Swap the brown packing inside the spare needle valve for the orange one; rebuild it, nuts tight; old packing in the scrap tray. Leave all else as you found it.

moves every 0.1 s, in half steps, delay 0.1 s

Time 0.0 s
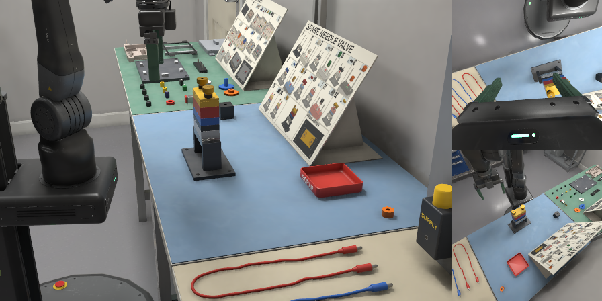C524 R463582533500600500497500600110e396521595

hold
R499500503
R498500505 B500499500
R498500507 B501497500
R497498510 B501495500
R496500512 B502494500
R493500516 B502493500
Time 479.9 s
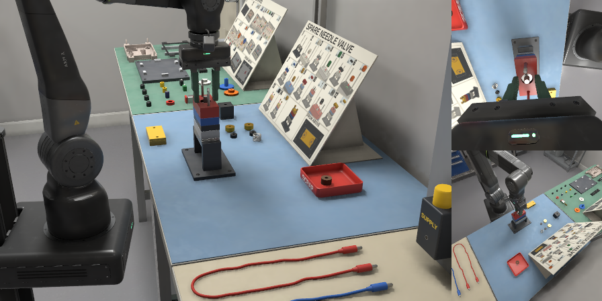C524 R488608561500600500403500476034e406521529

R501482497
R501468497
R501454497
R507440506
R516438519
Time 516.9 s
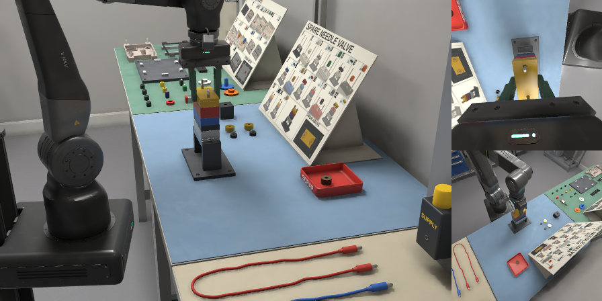C524 R488607561500600500403500477044e405521529

hold
hold
hold
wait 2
R500494500
R499484498501500502500
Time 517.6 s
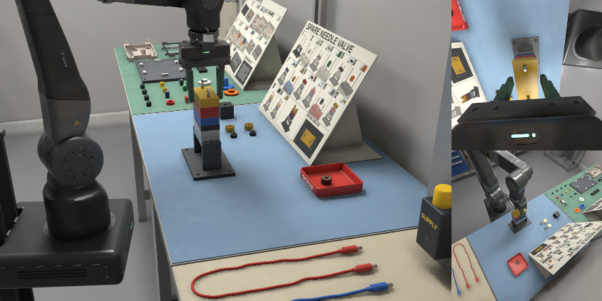C524 R488607561500600500403500476057e406521529

R499468498
R500454500
R501442508
R508438520
R524460544
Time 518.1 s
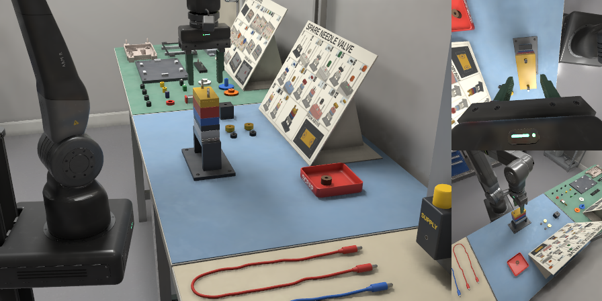C524 R488596562499600500403499476057e404521528

R538488564500500500493
R543504576
R541510578
R536524574502500499493
R528540566
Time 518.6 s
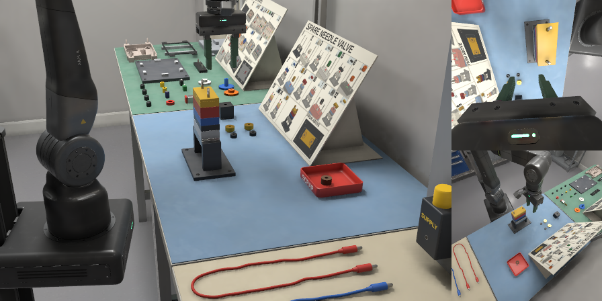C524 R498594580499600500403499476043e416521536

R520556557502500499493
R514568546
R511574539502500499496
R508576536
R506578536
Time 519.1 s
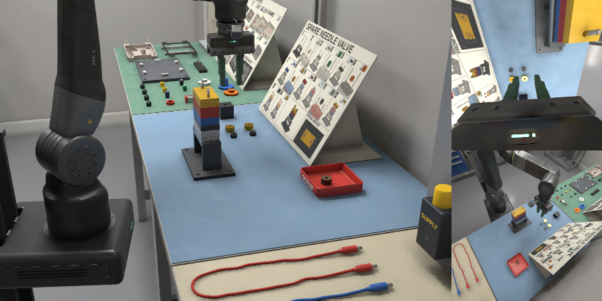C524 R503611594499600500403499476032e428522547

R503582535500500500500
R504584526
R504584516
R505580507
R503574501
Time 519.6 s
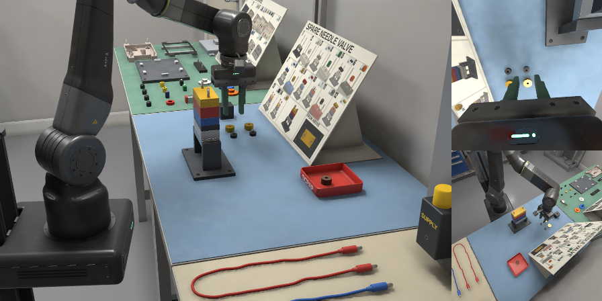C524 R504634602499600500403499476032e437526558

R499560498
R497546499
R497528499
R497516499
R499506498
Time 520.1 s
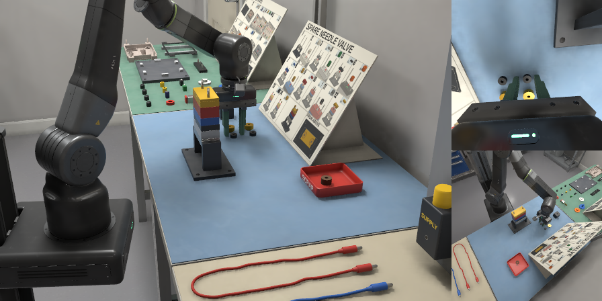C524 R505647602499600500403499476032e444530564

hold
hold
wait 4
R497498497
hold
hold
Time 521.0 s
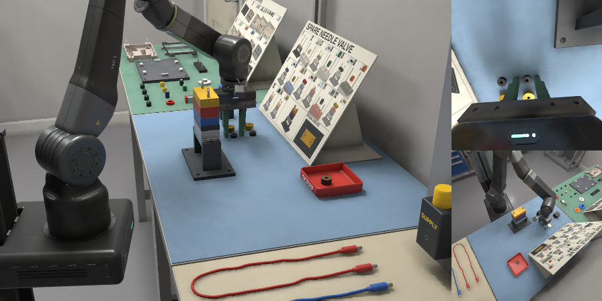C524 R504648602499600500403499476032e444530565

R499498498
hold
R499498498500500500497
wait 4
R499498498500500500497
hold
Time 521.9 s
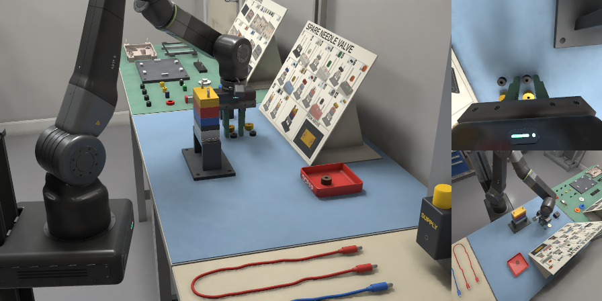C524 R504648602499600500403499476029e444530565

R499498498502500499497
hold
R499500496500500500497
hold
R499498498500500500497
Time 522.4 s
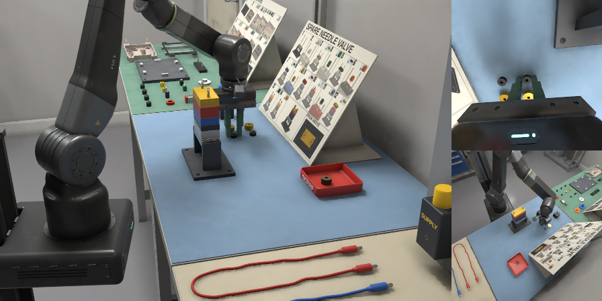C524 R504648602499600500403500476020e444530564

hold
R497498499500500500497
hold
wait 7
R499490498
R499478498499500498500
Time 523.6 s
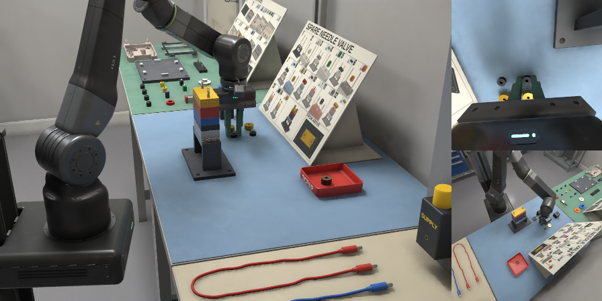C524 R504648602499600500403499476018e444530564

R499462498
R499450498
R499434498
R499422498
R499412492
